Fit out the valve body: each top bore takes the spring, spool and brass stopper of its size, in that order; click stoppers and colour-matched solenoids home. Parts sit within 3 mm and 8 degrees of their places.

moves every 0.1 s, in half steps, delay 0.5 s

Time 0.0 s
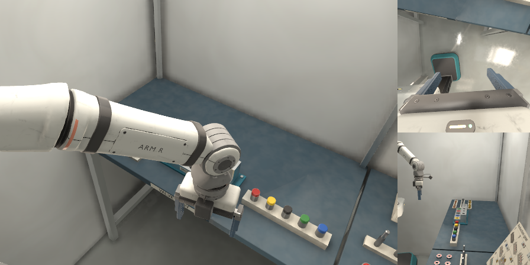C542 R512652343500600500594500466110e434554311

hold
B503500499
B512500495
B523500489
B533499482
B540499477
B544499474
B544499472
B541498474
R499500498 B534498476
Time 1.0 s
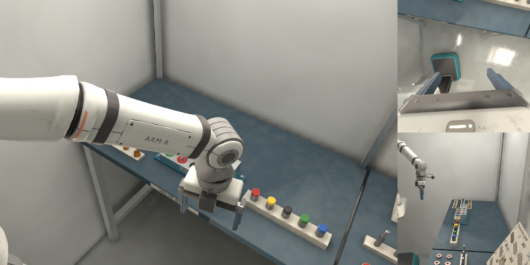C542 R514652349500600500594500465110e436554316

B524498482
R499498498 B513497491
hold
hold
R499500498
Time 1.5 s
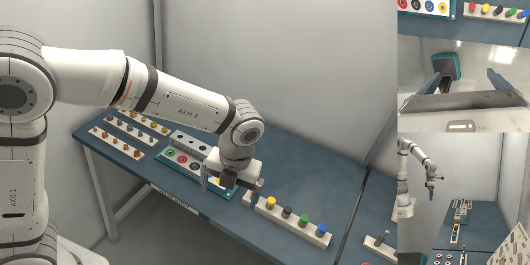C542 R526652362499600500591500459110e445554334

hold
hold
hold
R487500514 B500500500
R472500528500502500500
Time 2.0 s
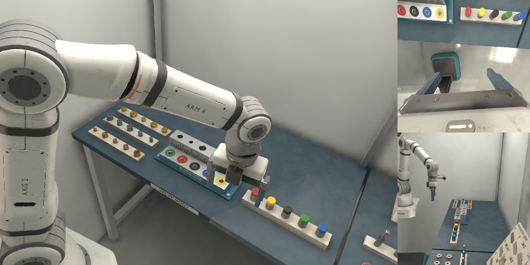C542 R529652364499600500590500457110e448554340

R452502546
R440504557500504500460
R431506570500504500460
R427508575500502500460
R421510577502502501460
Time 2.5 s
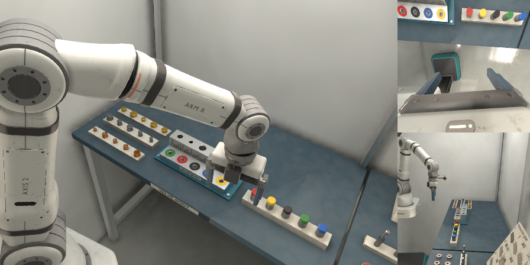C542 R527652366499600500590500457110e448554340

R421512577502502501460
R423514578501502502460
R423516578500502500460
R423518578502504501464
R423518576
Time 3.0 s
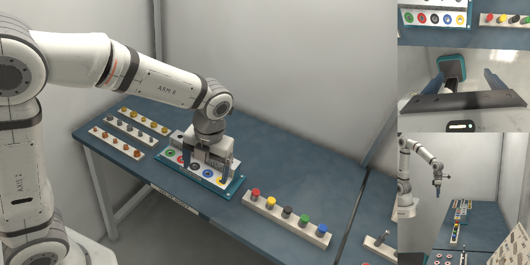C542 R510654383500600499589500454091e439552341

R423518578502502501500
R423520578500502500500
R423522576501502502500
R423524576502502501500
R425526577502504501500
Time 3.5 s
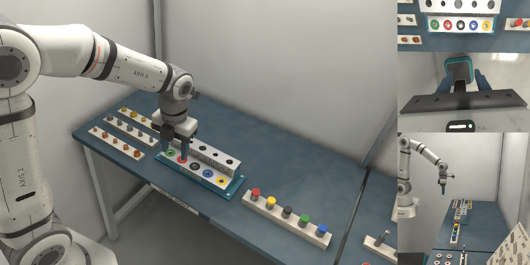C542 R490658403500600500588500452046e435552344

R425528577
R425530577501502502500
R425530576501502502500
R425532576
R425536576502504501500
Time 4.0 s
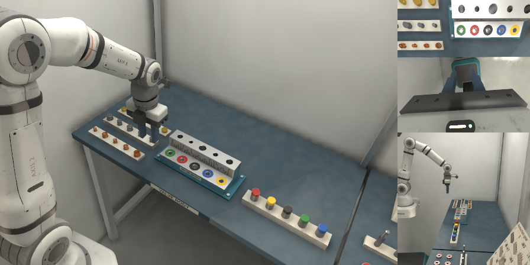C542 R469664423500600500587500450033e434553353

R427538575
R428540573
R430546572500502500500
R430550572500504500500
R433558569
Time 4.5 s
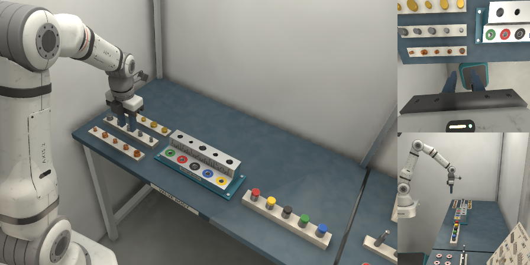C542 R449672443500600499586500448033e433557368

R438564562502502501500
R451566550502502501500
R466564538502504501500
R481552522
R492538508500502500500
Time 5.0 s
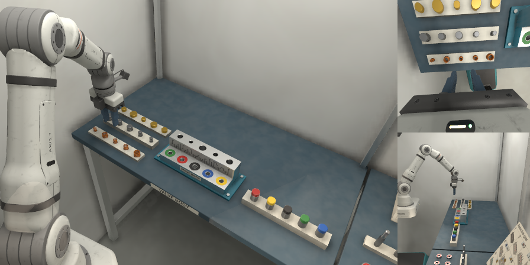C542 R431684462500600499584499446033e427567387

R497518503
hold
R500500500
hold
R500502500
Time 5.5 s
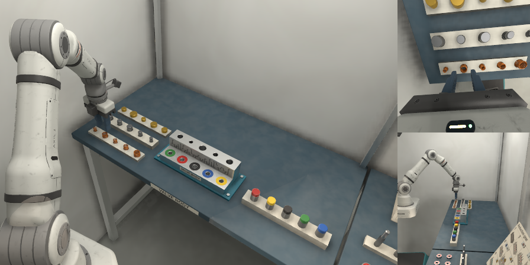C542 R421699472500600500583500444033e422578402

R501510498
R501520496
R501524496
R499524498
R500522500
R500516500
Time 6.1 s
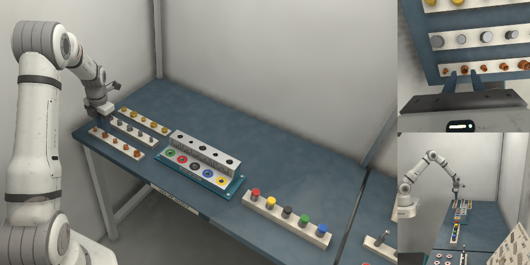C542 R421701472500600500583500444033e422580403

hold
hold
R500500500500500500467
hold
hold
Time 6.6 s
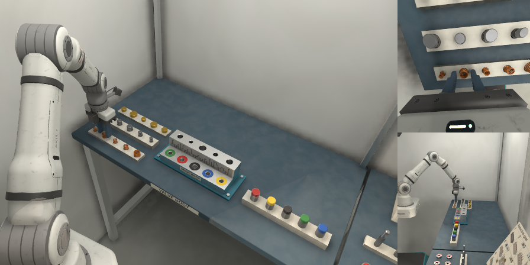C542 R421707472500600500583500444033e422582406

hold
hold
hold
hold
hold
R499482498
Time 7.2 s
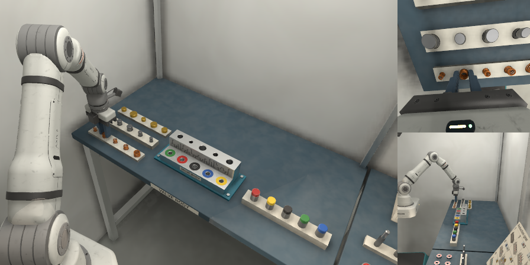C542 R421708472500600500583500444021e422583406

R503462497
R517442494
R538436486
R566440475
R586448467
R600458462
R603468461
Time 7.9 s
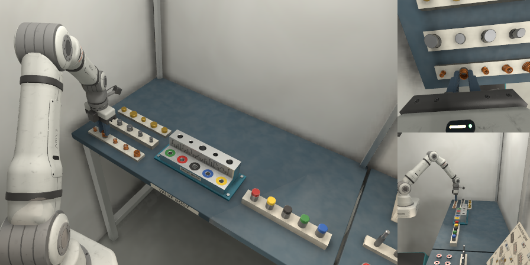C542 R421704471500600500583500444020e422581404

R603476461
R603480461
R605482460
R605484460
R605488460
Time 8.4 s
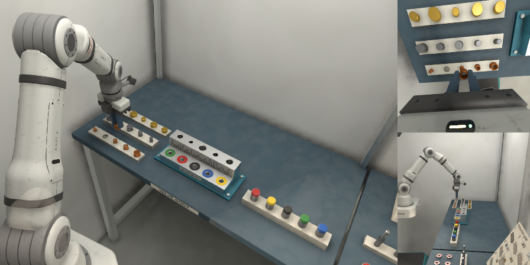C542 R439690465499600500583500444020e431571393

R605490460
R607492460
R607492460
R607496458
R605498460
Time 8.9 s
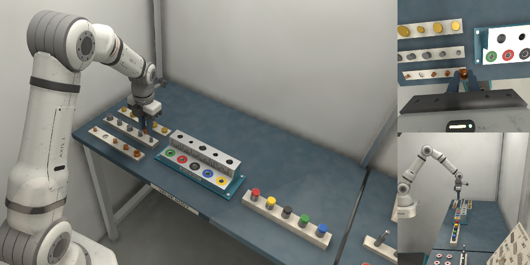C542 R466684454499600500583501443020e442567385

R605498460
R605500460
R607502458
R605504460
R592508464
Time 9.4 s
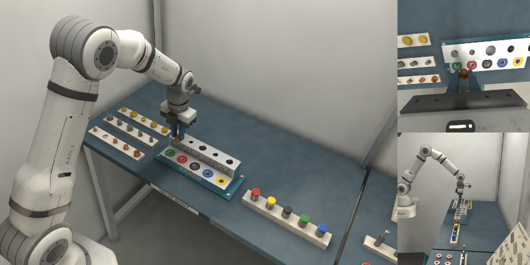C542 R495682443499600500583501444020e454568380

R577510470
R557512479
R536514487
R517508495
hold
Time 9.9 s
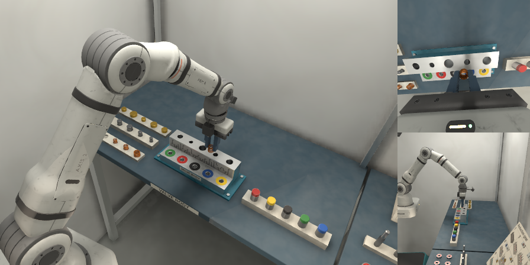C542 R523683432499600500583501444020e468573377

hold
hold
hold
R499500498
R499504498
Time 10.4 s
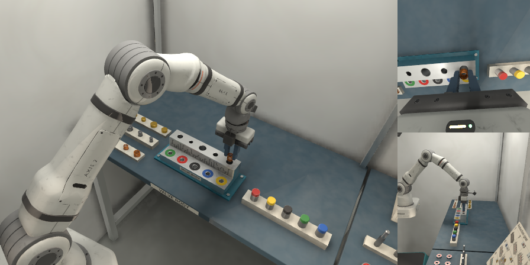C542 R536686427499600500583500444020e476577376

R500506500
R498508501
R498508501
R500508500
R500508500
R500508500
R500510500
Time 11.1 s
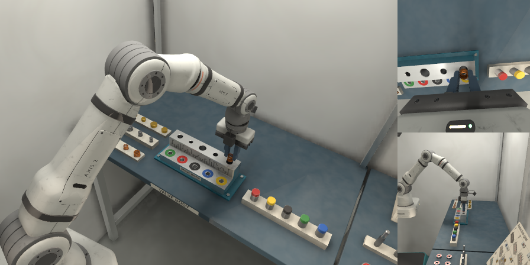C542 R536686427500600500583500444020e476577377

R500510500
R500510500
R500510500
R500510500
hold
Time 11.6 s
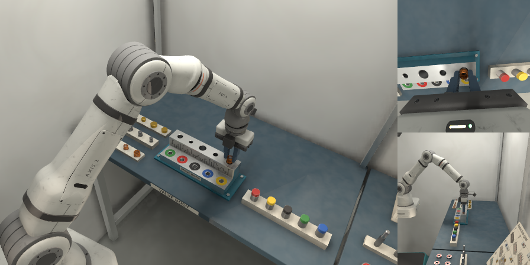C542 R536689427500600500583500444020e477578377

hold
hold
hold
R500500500500500500510
hold
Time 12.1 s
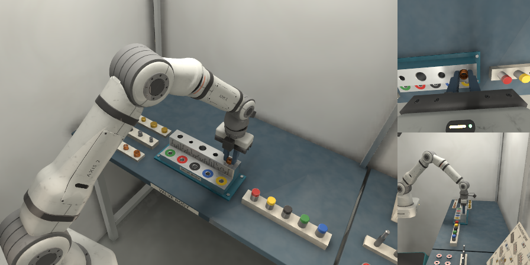C542 R536692427500600500583500444020e478579378

hold
hold
hold
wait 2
R500486500
R496472501
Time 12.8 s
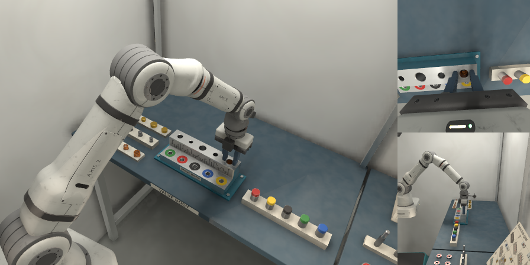C542 R536692427500600500583500444030e478580378

R471468508
R443476519500500500497
R415482531
R399488535
R394494536
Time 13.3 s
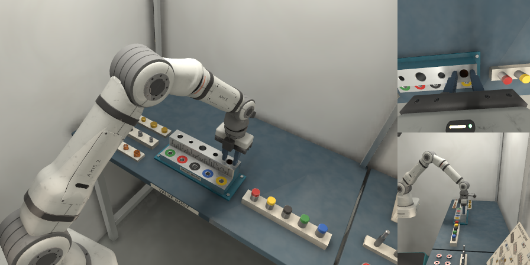C542 R536691427500600500583500444030e477579378

R394498536
R394500536
R394500536
R394502538
R394506538
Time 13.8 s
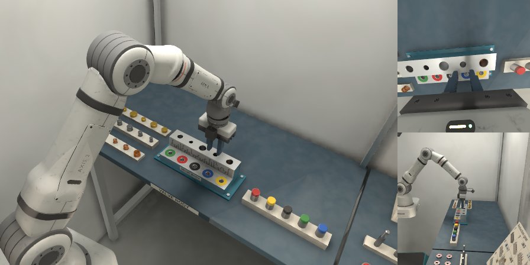C542 R520685433500600500583500444027e467572378

R394508536
R394508536
R394510536
R394514538
R394518538
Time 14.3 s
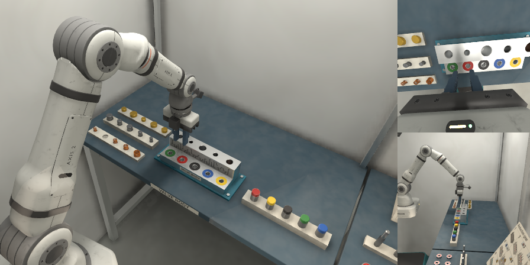C542 R492685443500600500582500443027e453568381

R396522536
R398528535
R401536534
R417542530
R435546521
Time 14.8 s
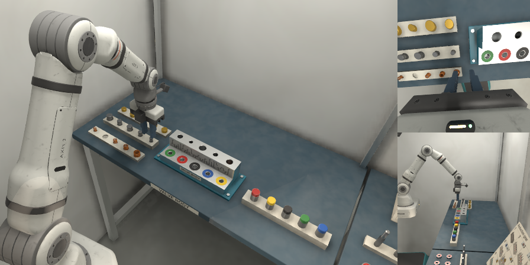C542 R463688453500600500582499443027e441568386

R462542512
R481534507
R494518502
hold
hold
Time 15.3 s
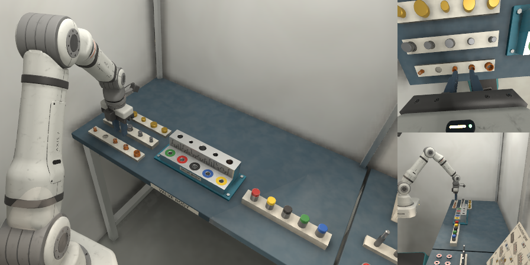C542 R437696462501600499583499444027e430573395

R500500500
R500502500
R500510500
R502520499
R502522499
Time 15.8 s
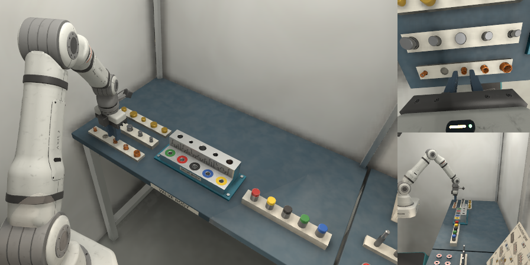C542 R432703464500600500583500443027e428577400

R500516500
hold
hold
R500500500500500500473
hold
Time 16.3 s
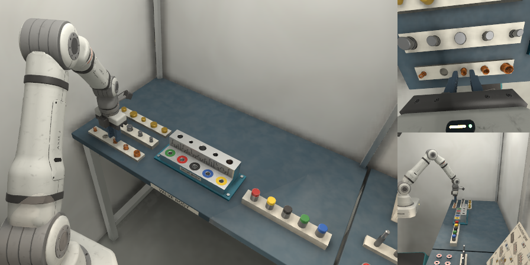C542 R432706464500600500583500444027e428578401

hold
hold
hold
hold
hold
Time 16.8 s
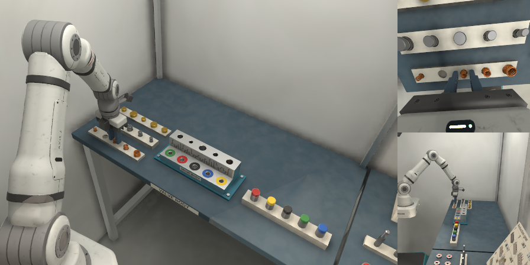C542 R432708464500600500583500443026e428579402

hold
R500482500
R502462499
R517444494
R536436488
R563438479
R584446474
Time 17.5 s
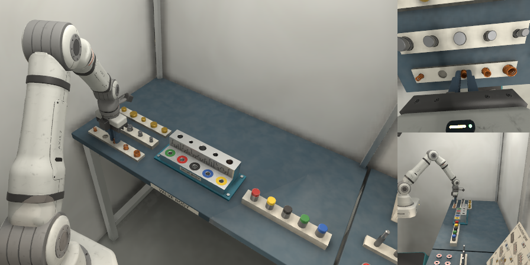C542 R432707464500600500583500443014e428579402

R598460470
R603470469
R603476467
R605480466
R605484466
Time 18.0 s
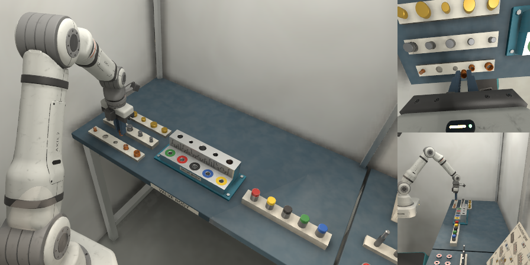C542 R442693461500600500583500444014e431572394

R605488468
R605490468
R607494468
R607496466
R605498466
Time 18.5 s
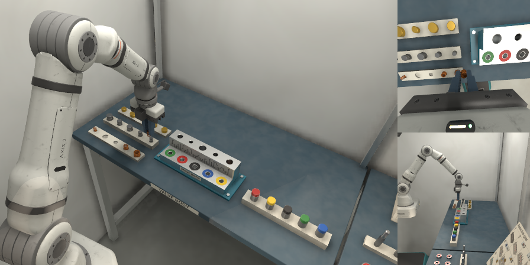C542 R469685452499600500583501444014e443568385

R605502466
R603504469
R594508471
R578510475
R556514483
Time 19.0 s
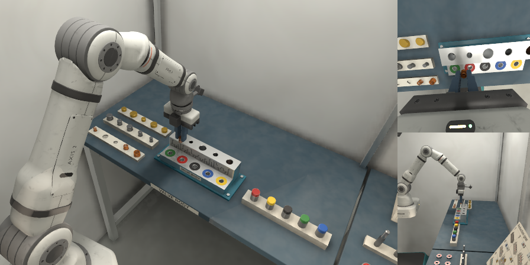C542 R497684443499600500583501444014e455569381

R535514491
R515510496
hold
R499498498
hold
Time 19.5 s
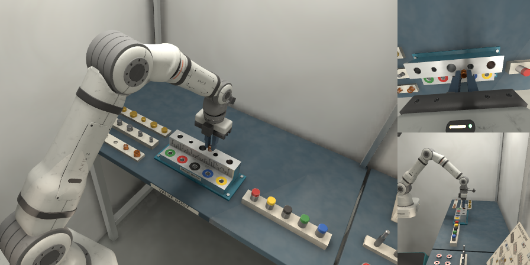C542 R521686436499600500583501444014e468574380

hold
R500500500
R500502500
R502504501
R502508501
R500510500
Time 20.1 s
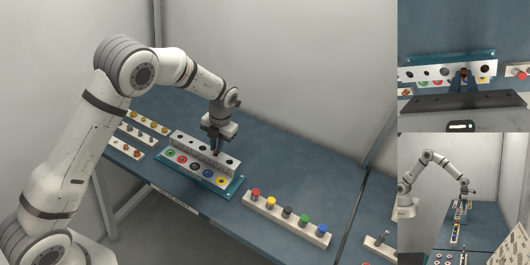C542 R524687435500600500583500444014e471576380

R500510500
R500510500
R500510500
R500512500
R500508500
hold
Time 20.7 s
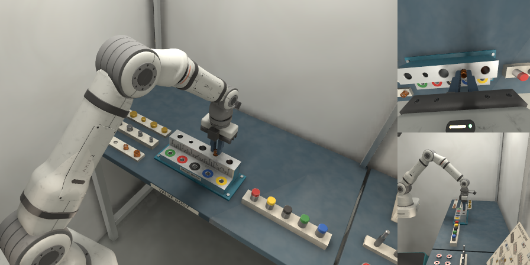C542 R525689435500600500583500443014e471577381

hold
R499500498500500500510
hold
hold
hold
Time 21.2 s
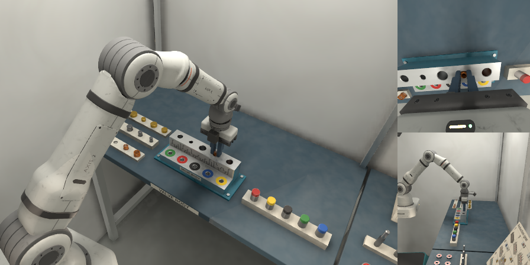C542 R525692435500600500583500444014e472578382

hold
hold
hold
R500486500
R494472502
R472468505
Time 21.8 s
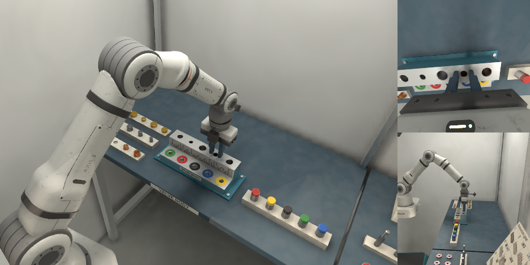C542 R525692435500600500583500444024e472578382

R442472509500500500512
R415480516
R399488518
R392498520
R390502521
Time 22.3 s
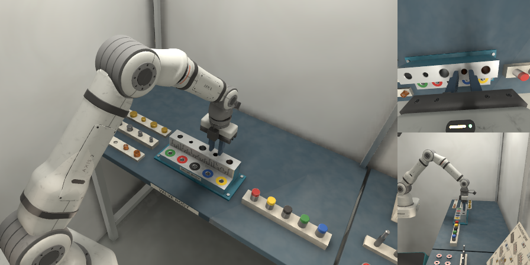C542 R524688435500600500582500443024e471577381

R392506520
R392512520
R393518520
R393524520
R395532519
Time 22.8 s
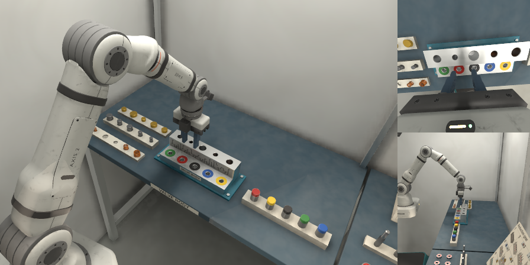C542 R500685440500600500582500443036e458569380

R401540518
R421548514
R443552511
R467548507
R484536502
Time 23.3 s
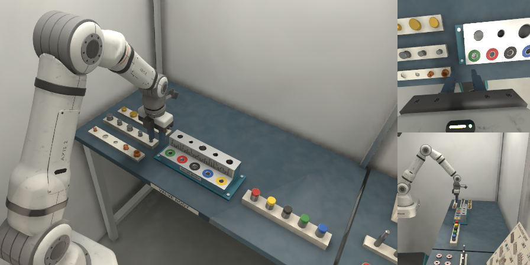C542 R471689445500600500582500443036e446566382

R496520501
hold
hold
R500498500
hold
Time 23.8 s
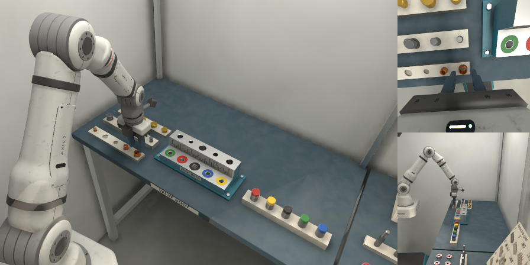C542 R455702448500600499582500443036e439570391

hold
R500510500
R499520498
R499522498
R500516500
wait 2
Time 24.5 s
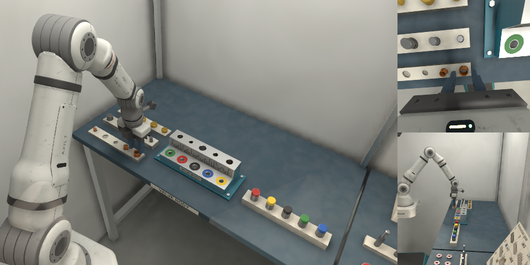C542 R455703448500600500582500443036e440572392

R500500500502500499464
hold
R499500498500500500500
hold
hold
